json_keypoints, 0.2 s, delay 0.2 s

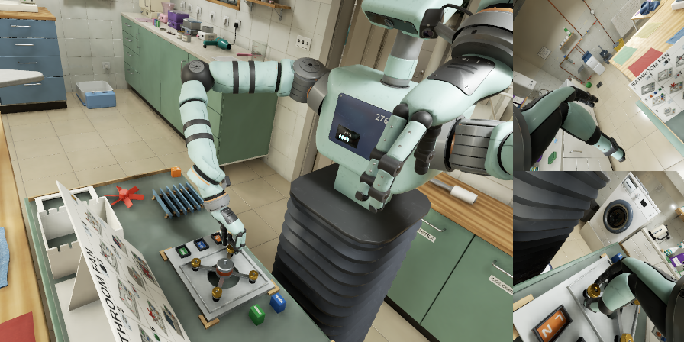R 363 -108 902, 1 -2 -100, -17 98 -2, 15, tips 13 20 104, 13 59 105, 6 36 61. L 510 268 1368, 0 0 -100, -100 0 0, 81, tips 13 10 103, 18 -89 104, 3 -90 105. Base. Camera 797 367 1512, -62 -60 -51, -75 65 14
{"right": {"points": [362.2, -105.8, 1022.1, 366.0, -125.2, 902.4, 359.9, -90.7, 901.8], "thumb": [12.6, 19.9, 104.4], "index": [12.6, 58.8, 105.5], "middle": [5.6, 36.2, 60.8]}, "left": {"points": [510.1, 267.9, 1488.4, 460.1, 267.7, 1368.2, 560.7, 267.8, 1368.5], "thumb": [12.7, 10.3, 103.3], "index": [17.8, -89.0, 104.3], "middle": [3.4, -89.5, 105.3]}, "base": [0.0, 0.0, 0.000]}

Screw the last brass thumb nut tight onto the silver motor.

{"right": {"points": [361.9, -106.5, 1022.5, 376.8, -117.2, 902.6, 347.9, -97.5, 902.3], "thumb": [12.7, 19.9, 104.4], "index": [12.5, 58.2, 105.4], "middle": [5.6, 36.2, 61.6]}, "left": {"points": [510.9, 266.9, 1488.2, 460.9, 267.0, 1368.1, 561.5, 267.0, 1368.4]}, "base": [0.0, -0.1, 0.000]}
